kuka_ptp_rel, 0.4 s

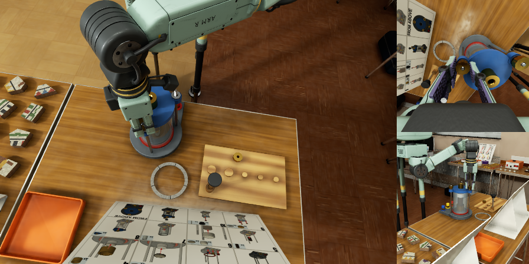R joints -64 116 76 110 62 93 -163, 651 22 985, 0 0 -100, -92 -40 0, 27. Torso joints 614. Base. Camera 883 134 1457, -43 4 -90, -8 99 8

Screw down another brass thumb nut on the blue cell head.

PTP_REL {A1 1.96, A2 -6.88, A3 -4.20, A4 0.18, A5 4.60, A6 6.18, A7 39.26}
GRIP(19.6)
